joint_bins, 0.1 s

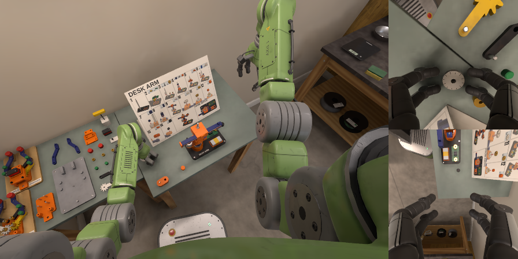R joints 14 13 79 21 119 149 85, 565 -325 339, 0 -1 -100, 94 33 0, 66, tips 19 -41 146, 18 41 147, -18 41 146, -18 -41 146. L joints -5 0 18 68 148 103 30, 467 162 -3, 0 0 -100, 54 84 0, 46, tips 18 31 130, 18 -31 130, -18 -31 130, -18 31 130. Torso joints 838. Base. Camera 97 -13 868, 48 -9 -87, -19 -98 0

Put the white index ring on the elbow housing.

128 128 128 128 128 128 128 134 128 128 128 128 128 128 128 128 128 128 128 128 128 128 128 128 128 128 128 90 128 126 128 128 129 128 128 129 128 128 127 128 128 128 128 128
